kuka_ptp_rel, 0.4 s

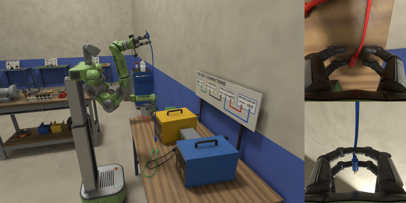R joints 31 48 75 70 145 110 57, 480 -434 880, 84 -50 21, 50 86 3, 0, tips 19 -8 131, 18 6 132, -18 12 129, -18 -14 130. L joints 0 34 23 32 33 -106 -65, 640 202 7, 0 1 -100, 14 99 1, 37, tips 19 26 131, 18 -27 131, -18 -26 131, -18 26 131. Torso joints 746. Base. Camera 244 -1541 877, 20 92 -35, 97 -22 -2

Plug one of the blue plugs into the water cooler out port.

R: PTP_REL {A1 0.05, A2 0.02, A3 0.04, A4 0.00, A5 0.02, A6 0.06, A7 -0.01}
L: PTP_REL {A1 0.22, A2 -8.69, A3 14.18, A4 4.17, A5 7.36, A6 -14.00, A7 7.08}
L: GRIP(36.7)
